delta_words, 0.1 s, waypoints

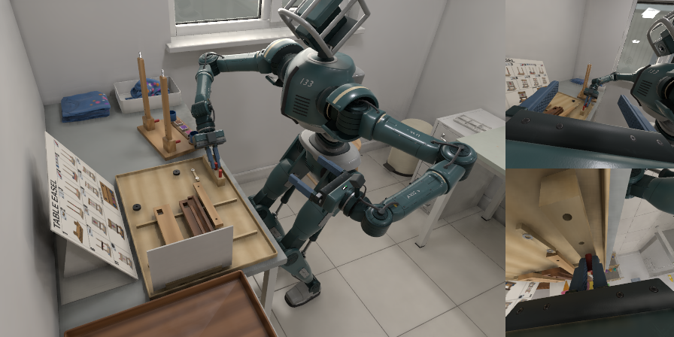R -86 817 1071, 30 71 -64, 90 0 43, 10. L 178 574 750, -71 -14 69, 70 0 71, 110. Base. Camera 876, 4 61 79, 100 -6 0

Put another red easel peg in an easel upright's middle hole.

R up 9 close 10 L right 0 tipaway 0 B500500500
